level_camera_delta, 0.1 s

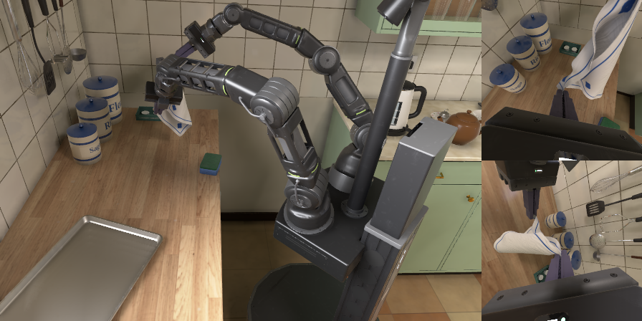R -209 469 1247, -78 62 -4, -62 -78 -3, 2. L -248 600 1124, -30 78 55, 95 20 23, 2. Camera 824, 3 58 82, 100 -5 0

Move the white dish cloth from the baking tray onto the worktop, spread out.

R512508536500500496498 L515483510484499505498
